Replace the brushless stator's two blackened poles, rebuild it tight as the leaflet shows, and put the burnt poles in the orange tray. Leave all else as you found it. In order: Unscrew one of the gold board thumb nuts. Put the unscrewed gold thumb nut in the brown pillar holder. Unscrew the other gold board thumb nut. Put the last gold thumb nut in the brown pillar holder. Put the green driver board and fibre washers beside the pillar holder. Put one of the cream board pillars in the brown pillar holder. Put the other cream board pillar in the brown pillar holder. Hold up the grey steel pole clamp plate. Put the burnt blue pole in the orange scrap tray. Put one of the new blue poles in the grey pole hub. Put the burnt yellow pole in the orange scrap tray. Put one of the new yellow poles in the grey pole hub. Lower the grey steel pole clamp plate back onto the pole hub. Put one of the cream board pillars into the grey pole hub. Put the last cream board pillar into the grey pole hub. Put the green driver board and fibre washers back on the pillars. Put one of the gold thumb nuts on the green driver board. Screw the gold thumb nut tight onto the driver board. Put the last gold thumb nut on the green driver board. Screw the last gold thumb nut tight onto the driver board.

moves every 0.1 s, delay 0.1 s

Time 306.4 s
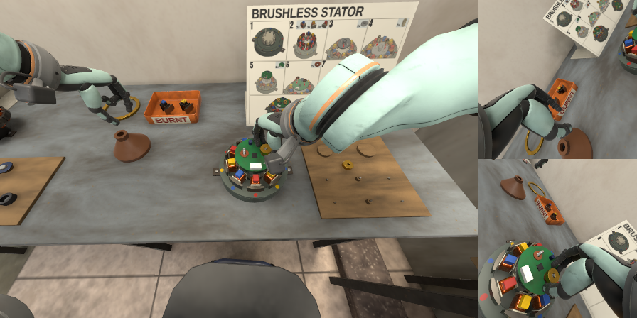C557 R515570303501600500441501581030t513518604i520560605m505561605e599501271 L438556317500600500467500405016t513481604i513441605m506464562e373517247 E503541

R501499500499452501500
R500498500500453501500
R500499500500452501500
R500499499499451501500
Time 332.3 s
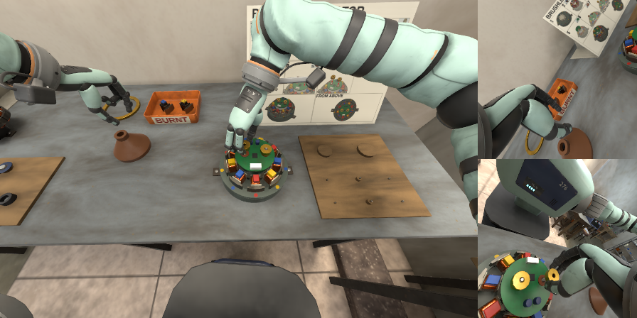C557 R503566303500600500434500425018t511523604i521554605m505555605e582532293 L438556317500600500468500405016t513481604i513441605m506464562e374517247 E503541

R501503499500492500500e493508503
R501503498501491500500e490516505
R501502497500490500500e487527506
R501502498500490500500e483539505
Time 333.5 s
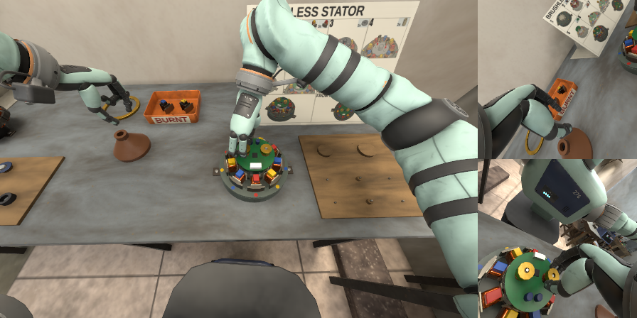C557 R503569303500600500449500414018t513524604i521554605m505554605e575547295 L438556317500600500468500405016t513481604i513441605m506464562e374517247 E503541

R501500499500513500500
R501499499500524500500
R501499499500540500500e526512491
R502499499500549500500
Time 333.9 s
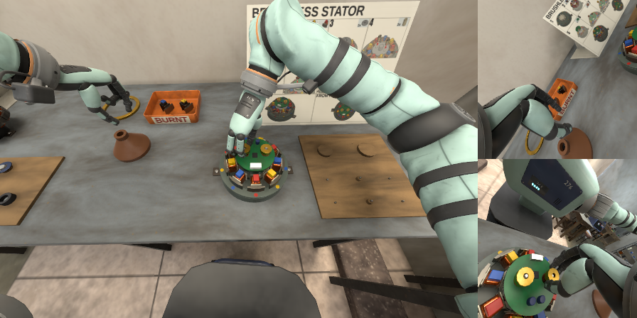C557 R503569303500600500426500433018t512524604i521554605m505554605e582551293 L438556317500600500468500405016t513481604i513441605m506464562e374517247 E503541

R502499499500552500500
R501499499500552500500e528495489
R501499499500552501500
R501499499501552501500
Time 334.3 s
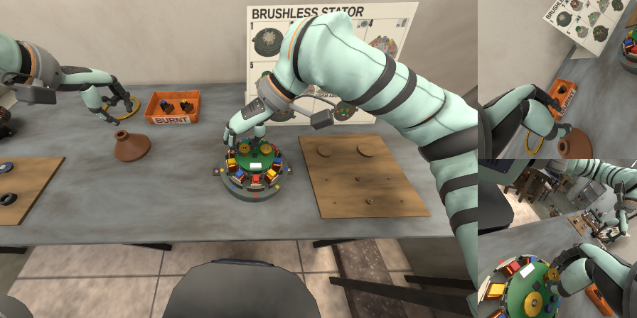C557 R503569303501600500400501505018t512524604i521554605m505555605e594548288 L438556317500600500467500405016t513481604i513441605m506464562e373517247 E503541

R501499499501552500500e503472499
R501499499500551500500
R501499499500551501500
R501499499500552501500
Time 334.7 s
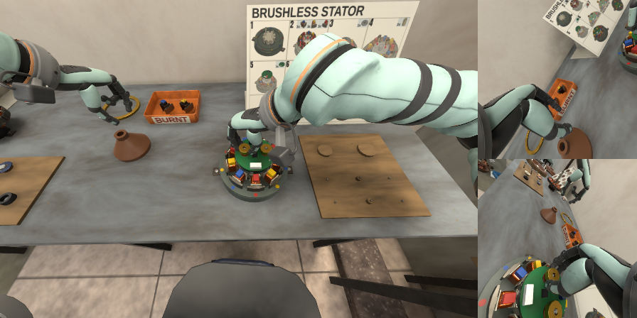C557 R503569303501600499433501575018t512524604i521554605m505555605e592532289 L438556317500600500468500405016t513481604i513441605m506464562e374517247 E503541

R501498499500552500500
R501498499500552500500
R501499499500552500500
R501499499500552499500
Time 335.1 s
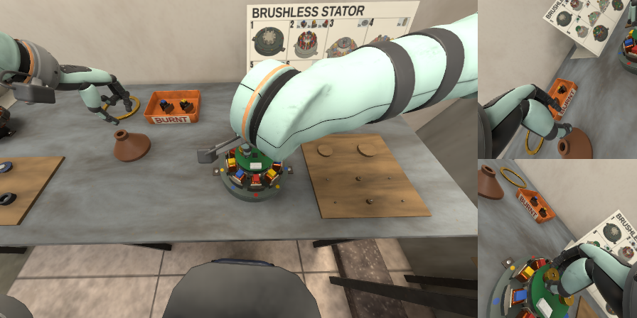C557 R504569303500600499506501600018t512524604i521554605m505554605e573508288 L438556317500600500468500405016t513481604i513441605m506464562e374517247 E503541

R501499498500552499500e438442470
R501499498500552499500e427435450
R502498498500552499500i497490497e422450442
R501497499502540500500e441476457
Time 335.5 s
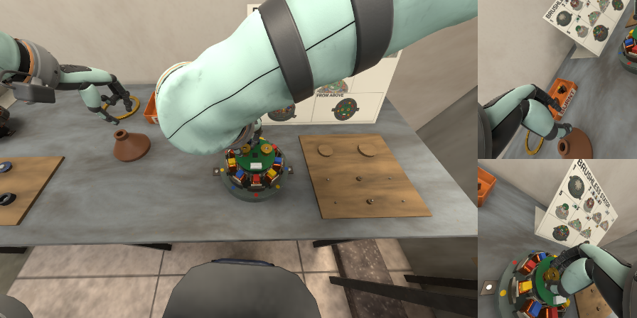C557 R504569303501600498576500565018t513524604i521554605m505554605e542483269 L438556317500600500468500405016t513481604i513441605m506464562e374517247 E503541

R501497500502518501500
R502498499500504501500
hold
hold
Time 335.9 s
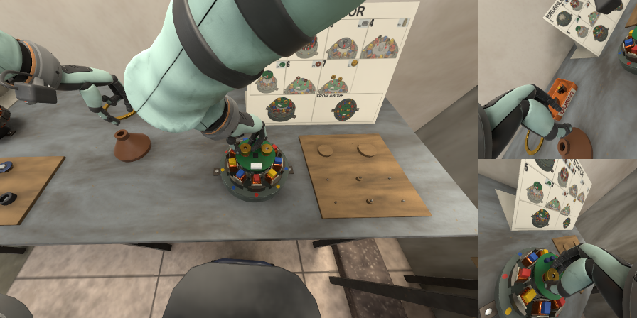C557 R504569303499600500591500542018t512523604i520554605m505554605e536481264 L439556317500600500468500405016t513481604i513441605m506464562e374517247 E503541

R501498498500500500500
hold
hold
hold
hold
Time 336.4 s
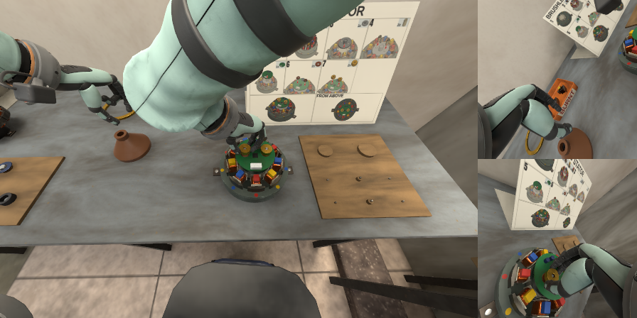C557 R504569303500600500591500542018t512523604i520554605m505554605e536481264 L438556317500600500468500405016t513481604i513441605m506464562e374517247 E503541

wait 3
Rt501511497i499494498m500496498
R501499499500498500500t500503499i500498499m500499499
R501499499500496500500t500499500i500501500m500501500
R502498499500492500500t500499500i500501500m500501500
R502498499500474500500t500498500i500502500m500502500
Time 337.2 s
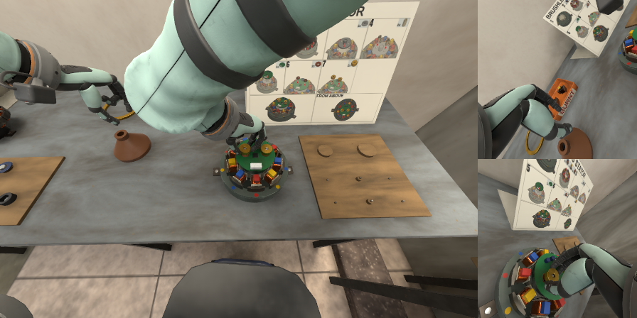C557 R504569303500600500589500546021t513522604i520555605m505555605e537481265 L438556317500600500468500405016t513481604i513441605m506464562e374517247 E503541

R501499499500456500500t500498500i500502500m500503500
R501499499500449500500t500496500i500504500m500504500
R502499499500447500500
R501499498500447501500t500498500i500503500m500503500
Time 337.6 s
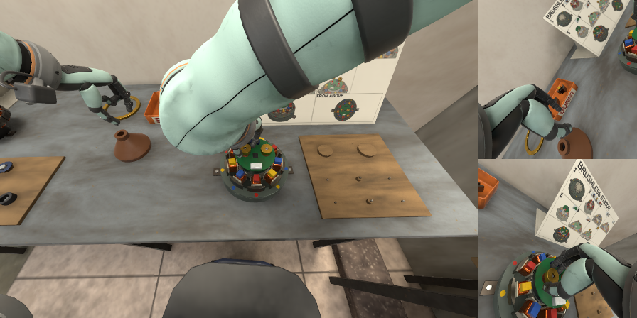C557 R504569303501600499542500591027t513519604i520558605m505558605e557482271 L438556317500600500467500405016t513481604i513441605m506464562e374517248 E503541

R501498498500447501500
R501498499500447501500t500501500m501501500
R501499500500447501500
R502499500500447501500
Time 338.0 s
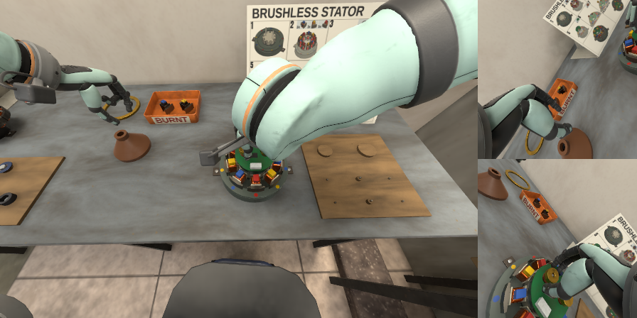C557 R503569303501600499463501593030t513518604i520560605m505560605e583496277 L438556317500600500468500405016t513481604i513441605m506464562e374517247 E503541

R502499499500447501500
R501499500500447501500
R500499500499447501500
R500499500499447501500
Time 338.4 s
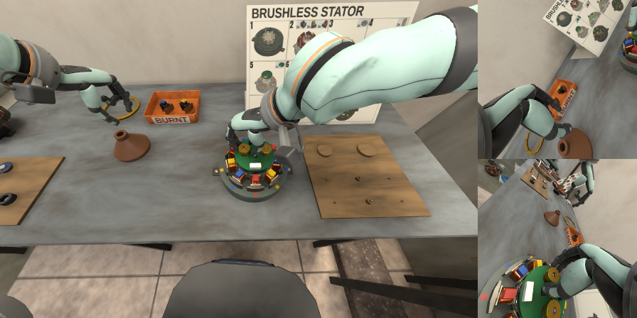C557 R504569303502600501407501537030t513518604i520560605m506560605e596512280 L438556317500600500468500405016t513481604i513441605m506464562e373517247 E503541

R500499500499447501500
R500499499499447501500
R500499498499447501500
R500499498499454500500
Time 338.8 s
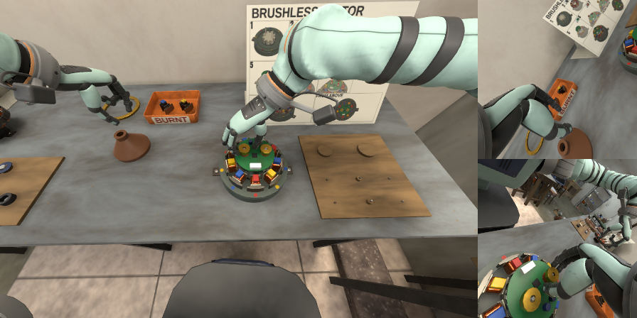C557 R504569303500600501409501459030t513518604i520560605m506560605e589527289 L438556317500600500468500405016t513481604i513441605m506464562e373517247 E503541

R499499498499462500500
R499498497499466499500e467535515
R501498498499478499500e475541511
hold
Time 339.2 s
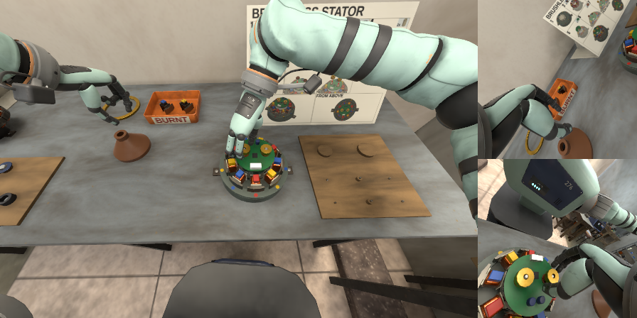C557 R503568303500600500442500419030t513518604i520560605m506560605e580535294 L438556317500600500468500405016t513481604i513441605m506464562e374517247 E503541

R501499499500499500500
hold
Rt500502500i500498500m500498500
Rt500505500i500495500m500495500
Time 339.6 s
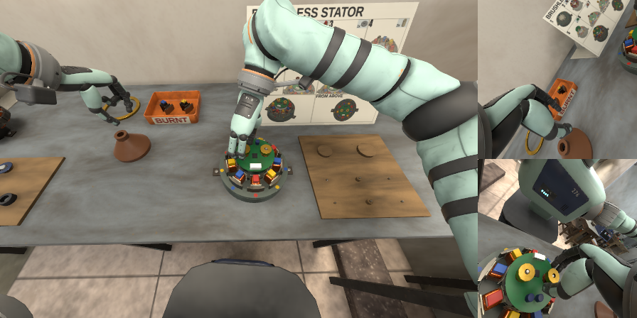C557 R504569303500600500447500415030t513518604i520560605m506560605e577540295 L438556317500600500468500405016t513481604i513441605m506464562e373517247 E503541

R501499499500501500500
Rt500504500i500495500m500495500
R501499499500501500500t500504500i500495500m499500500
R501499499500502500500t500499500i500497500
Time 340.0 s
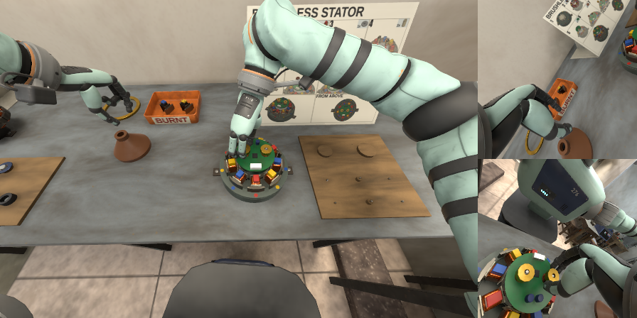C557 R504569303500600500447500415022t513522605i520556605m506557606e578540295 L438556317500600500468500405016t513481604i513441605m506464562e374517247 E503541

R501499499500502500500t500505498i499498499m500497498
R501499499500505500500t501511497i499496498m500494498
R501499499500510500500t501508498i499498499m500496499
R501498499500525500500t501508498i499496499m500496499
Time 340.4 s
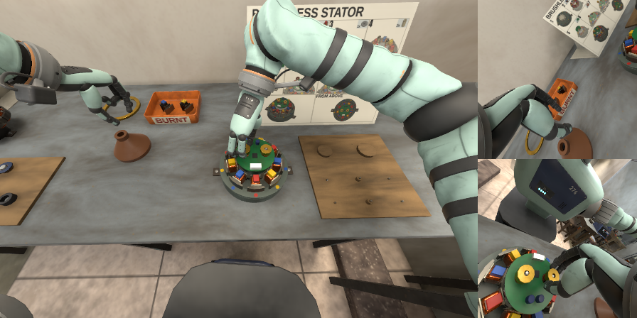C557 R504569303500600500441500419020t513523604i520555605m505556605e580541294 L438556317500600500468500405016t513481604i513441605m506464562e374517247 E503541

R501498499500542500500t501509498m500495499
R501499499501551500500t501511497i499494498m500494498
R501499499501552501500t501512497i499493498
R501498499500552501500t502514496m500493497
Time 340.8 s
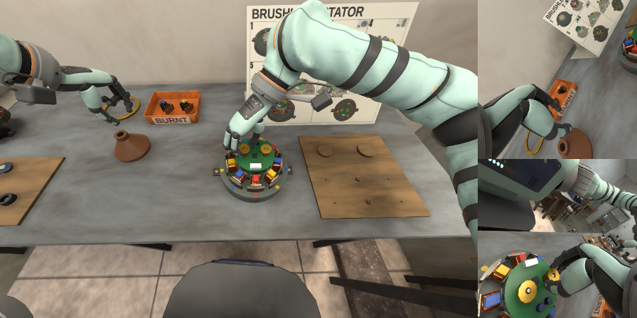C557 R503569303502600500404502471019t513524604i520555605m505556605e593538289 L438556317500600500467500405016t513481604i513441605m506464562e373517247 E503541

R501498499500553501500t502515496i499493498
R501499499500553501500e506473492
R501499499500552501500
R501498499500552500500
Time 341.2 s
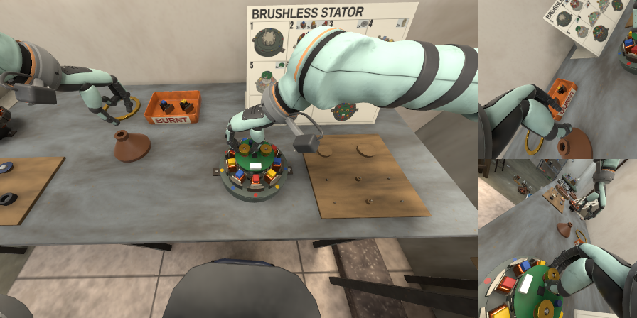C557 R503569303501600499408501540018t513524604i520555605m505555605e598529285 L438556317500600500467500405016t513481604i513441605m506464562e373517247 E503541

R500498499500552500500
R500499499501552500500
R500499499501553500500
R500498499501553499500
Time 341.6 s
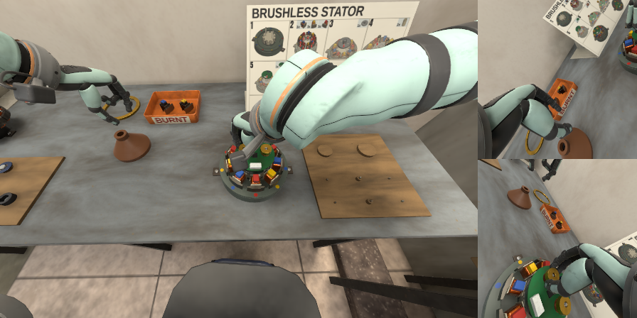C557 R503569303499600499464501593018t513524604i521555605m505555605e586513286 L438556317500600500468500405016t513481604i513441605m506464562e374517247 E503541

R501498499500552499500
R501499499500553499500
R501499498500553498500e438465475
R502499498500552498500e430463460
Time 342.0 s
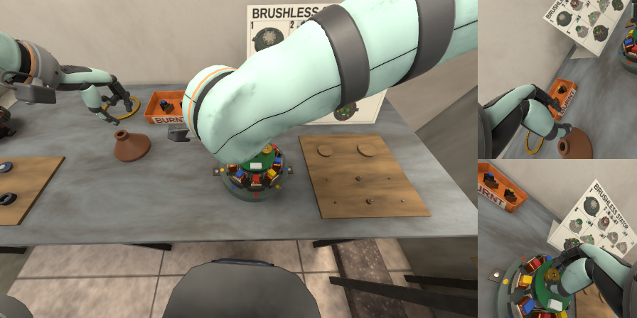C557 R503569303499600499551501586018t513524604i521555605m505555605e555490278 L438556317500600500468500405016t513481604i513441605m506464562e374517247 E503541

R502499498500550499500e429470452
R501498499501532500500e453486468
R501498499501511500500
hold
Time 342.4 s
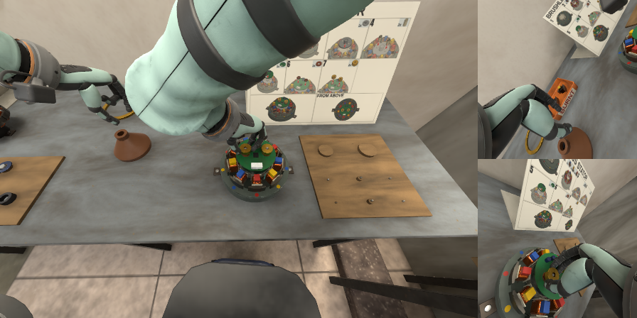C557 R504569303500600500590500543018t513524604i521555605m505555605e536481264 L439556317500600500468500405016t513481604i513441605m506464562e375517248 E503541

R502499499500500500500t501509498i499494499m500495499
R501499499t501511497
hold
hold
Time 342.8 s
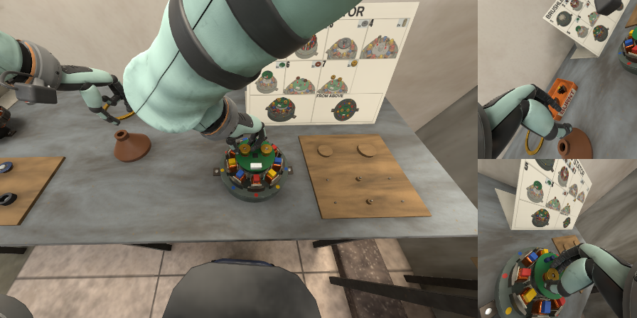C557 R504569303500600500591500542019t513523604i521555605m506555605e535481264 L438556317500600500468500405016t513481604i513441605m506464562e374517247 E503541

Ri498494498
Rt501511497
Rt500505499i499498499m500498499
R501499499500499500500t500499500i501500500m500501500
R501499498500497500500i501501500
R501499498500495500500t500498500i500502500m500502500
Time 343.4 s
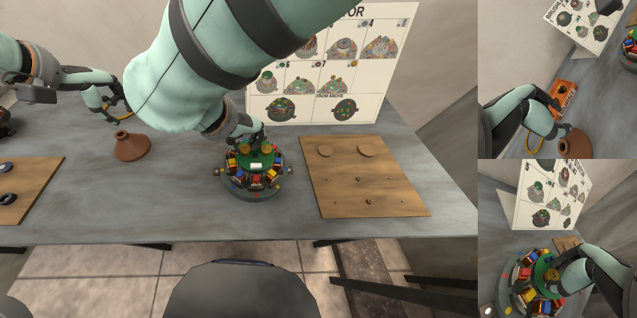C557 R503569303500600500590500543020t513523605i520555605m506556605e535481264 L438556317500600500468500405016t513481604i513441605m506464562e374517247 E503541

R501499499500480500500t500498500i500503500m500502500
R501498499500461501500t500496500i500504500m500504500
R502498499500450501500m500504500
R502499499500447500500m500502500
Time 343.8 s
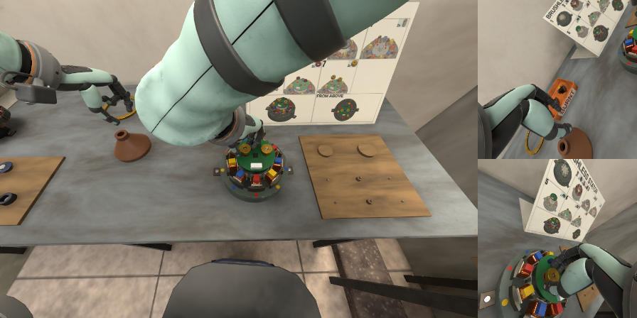C557 R504569303500600499564500577027t513520605i521559605m506559605e548480267 L438556317500600500467500405016t513481604i513441605m506464562e374517247 E503541

R501499499500447501500i499501500m500501500e560518524
R500498499500447501500
R501499499500447501500
R502499499500447501500
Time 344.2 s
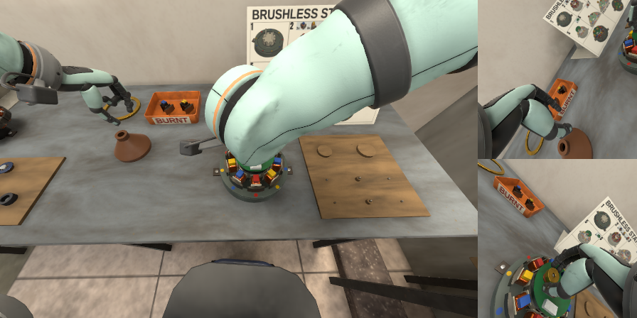C557 R503569303501600499498501600030t513518605i520561605m506561605e568487274 L438556317500600500467500405016t513481604i513441605m506464562e374517248 E503541

R502499499500448501500t499500500
R502499500500448501500
R501499500500448501500
R501499500500449501500
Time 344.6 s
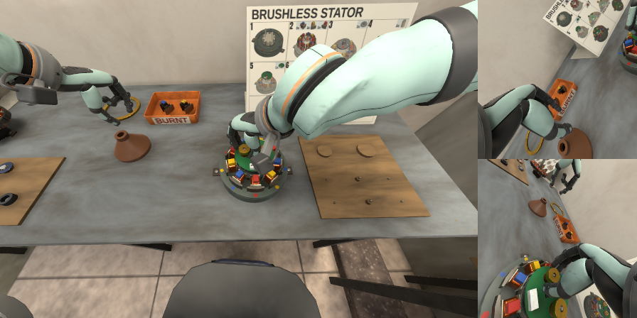C557 R503569303501600500420501560030t513518605i520561605m506561605e593506279 L438556317500600500468500405016t513481604i513441605m506464562e373517247 E503541

R501499501499448501500
R500499500499448501500
R500499499499447501500
R500499499498446500500
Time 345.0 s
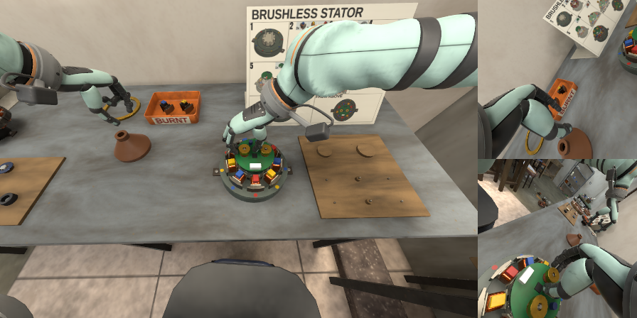C557 R504569303501600501401501486030t512518605i520561605m506561605e594523286 L438556317500600500468500405016t513481604i513441605m506464562e373517247 E503541

R499498498498451500500
R499498498499458500500
R499498497499462500500e466531516
R500499498499474500500e473541513
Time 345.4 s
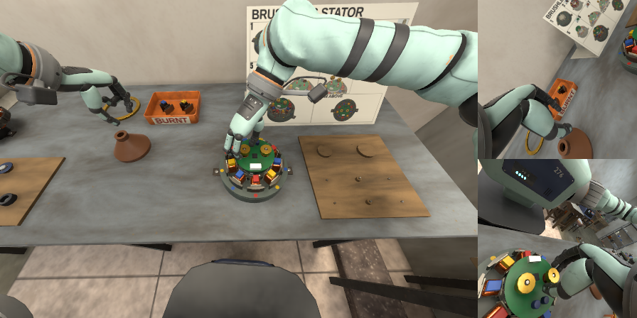C557 R504569303500600501434501425030t512518605i520561605m506561605e581534293 L438556317500600500468500405016t513481604i513441605m506464562e374517247 E503541

R501500499500489500500
R501499499
hold
hold
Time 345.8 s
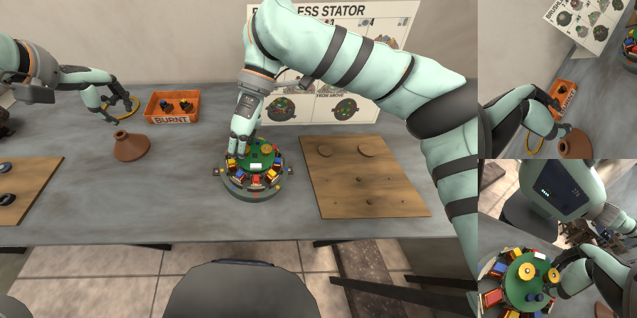C558 R503569303500600501448500415030t512518605i520561605m506561605e578539294 L438556317500600500468500405016t513481604i513441605m506464562e374517247 E503541

hold
hold
R500499498
hold
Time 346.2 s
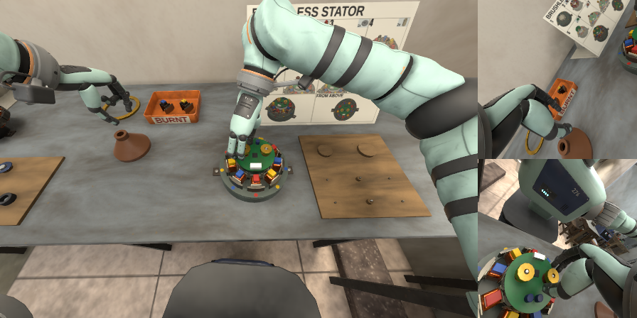C557 R503569303500600500448500415030t512518605i520561605m506561605e578539295 L438556317500600500468500405016t513481604i513441605m506464562e374517247 E503541

hold
Rt500501500i500499500m500499500
R501499499500501500500t500505500i500495500m500495500
hold
R501499499500501500500t500505500i500495500m500495500
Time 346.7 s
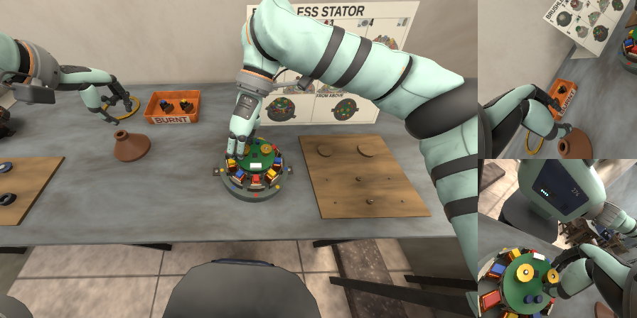C557 R503569303500600500447500415026t512520605i520558605m506558605e578539295 L438556317500600500468500405016t513481604i513441605m506464562e374517247 E503541

R501498499500502500500t500499500i500495500m500495500
R501498499500503500500t500499500i500495500m500495500
R501499498500505500500i500497500m500499500
R501499499500511500500t501508498i499498499m500497498
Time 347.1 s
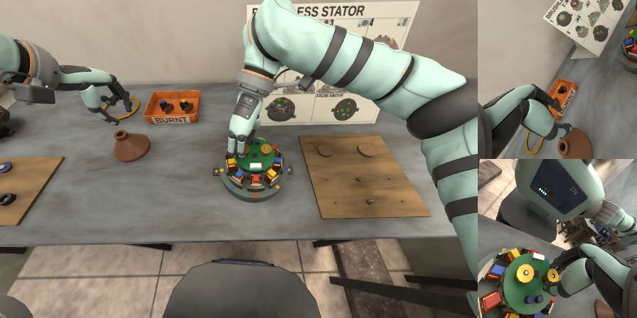C557 R503569303500600500444500417022t512520605i520554606m506554606e579539294 L438556317500600500468500405016t513481604i513441605m506464562e374517247 E503541

R502499500500527500500t502515496i499496498m499495497
R502499500500544500500t502520495i499493498m499493497
R502498499500551500500t502517495i499492497
R501498498500552501500
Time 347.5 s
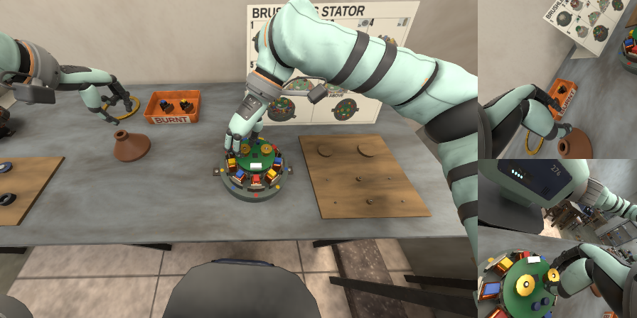C557 R503569303501600500416501445019t512523604i520554605m505554605e587539291 L438556317500600500467500405016t513481604i513441605m506464562e374517247 E503541

R501498498501552501500t502515496m500492497
R501498499501553501500e515476488
R501498499500553501500
R501498498500552501500
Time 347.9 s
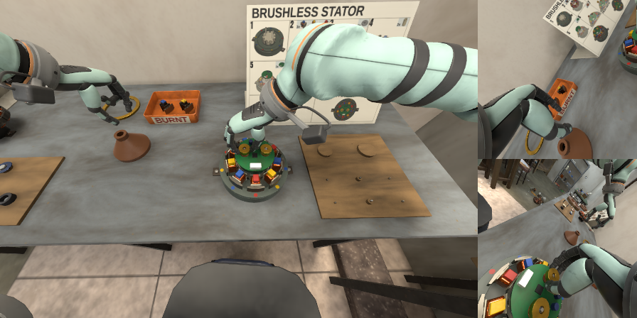C557 R503569303501600500403501522018t511523604i521554605m505554605e597531285 L438556317500600500468500405016t513481604i513441605m506464562e373517247 E503541

R501498498500552500500
R501498498500553500500
R501498498501553500500
R501498498501553500500
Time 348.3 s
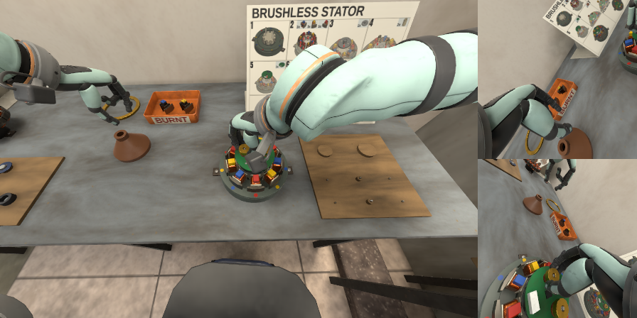C557 R503569303500600499457501590018t511524604i521554605m505554605e585510285 L438556317500600500468500405016t513481604i513441605m506464562e374517247 E503541

R501498499501553499500
R501498499500553499500
R501498499501553499500
R501498498500553498500e439469476
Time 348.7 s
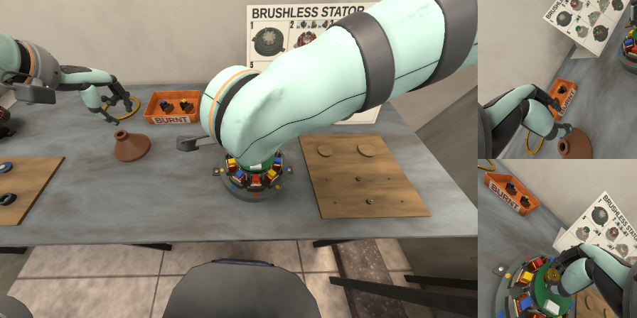C557 R503569303499600499535502594018t512523604i521554605m505554605e561493280 L438556317500600500468500405016t513481604i513441605m506464562e374517247 E503541

R502499498500553498500e431466461
R502498498501549499500e430471453
R501497499502531500500
Re484499491
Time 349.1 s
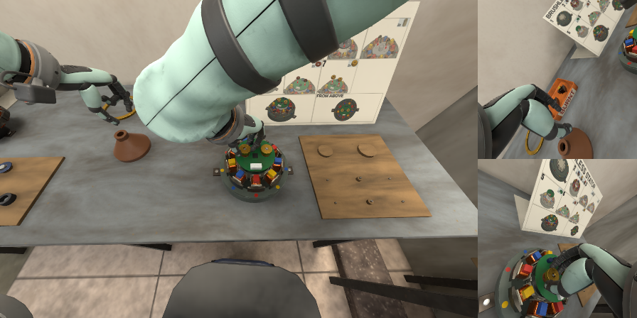C557 R504569303500600500589500546018t512523604i521554605m505554605e537482265 L438556317500600500468500405016t513481604i513441605m506464562e374517247 E503541

hold
R501498499
Rt502512497i498494499m500495498
Rt501504499i499498499m500498499
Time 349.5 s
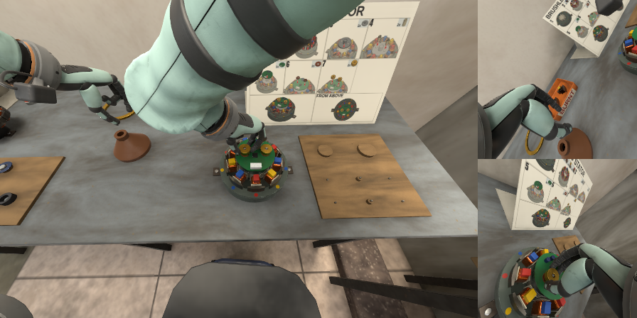C557 R504569303500600500590500543018t512523604i521554605m505554605e535481264 L438556317500600500468500405016t513481604i513441605m506464562e374517247 E503541

R501498499500499500500t500499500i500501500m500501500
R501498499500497500500t500499500m500501500
R501498499500492500500t500498500i500502500m500502500
R501498499500474500500t500498500i500502500m500502500
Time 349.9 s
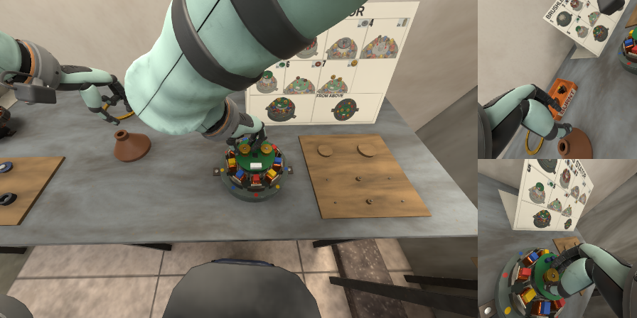C557 R504569303500600500588500548022t512521605i521556605m505556605e536481264 L438556317500600500468500405016t513481604i513441605m506464562e374517247 E503541

R501499499500456500500t500496500i500504500m500504500
R502499499500449500500e549504519
R502498498500447501500t500498500m500503500
R501499499500447501500
